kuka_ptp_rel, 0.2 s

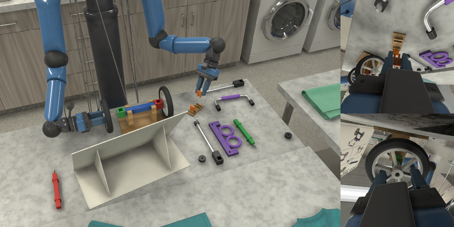R joints 12 13 55 84 -105 48, 457 -74 86, -8 100 0, -94 -7 -34, 61. L joints 42 1 107 30 -109 94, 409 373 88, 28 -38 -88, 80 60 0, 23. Torso joints 697. Base. Camera 1526 -85 1062, -71 20 -68, 27 96 0

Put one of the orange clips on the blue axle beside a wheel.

R: PTP_REL {A1 -0.52, A2 -0.10, A3 0.19, A4 0.23, A5 0.47, A6 0.14}
R: GRIP(45.0)
L: GRIP(10.2)
